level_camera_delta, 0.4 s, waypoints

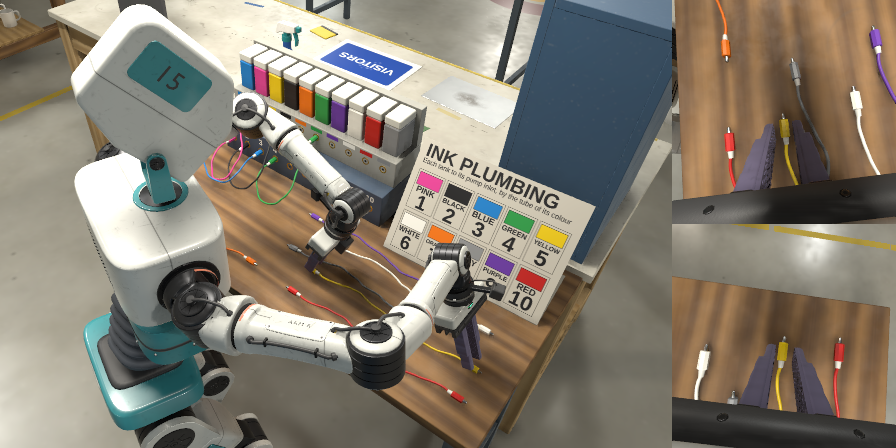R 320 1035 695, 29 93 -23, -62 0 -78, 23. L -18 1033 959, -30 93 23, 61 0 79, 24. Base. Camera 1071, 2 69 73, 100 -3 0

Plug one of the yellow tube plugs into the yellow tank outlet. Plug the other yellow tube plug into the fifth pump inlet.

R501520501500499500500 L500519499499500500500 B500500500
